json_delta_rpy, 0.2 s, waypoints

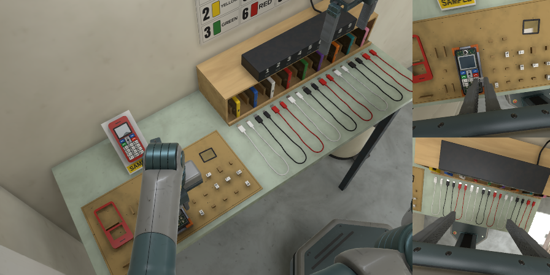R 513 -93 276, 0 0 -100, 0 -100 0, 128. L 484 467 54, 0 0 -100, -9 -100 0, 13. Base. Camera 155 559 904, 46 -27 -85, -60 -80 -7

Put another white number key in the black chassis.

{"right": {"position": {"x": 0.4, "y": -0.6, "z": -0.3}, "rotation": {"roll": 0.0, "pitch": -0.1, "yaw": 0.0}}, "left": {"position": {"x": -10.5, "y": 12.9, "z": -4.3}, "rotation": {"roll": 0.2, "pitch": 0.3, "yaw": 0.0}, "grip": 0.08}, "base": {"forward": -0.1, "left": 0.0, "turn_left": 0.0}}
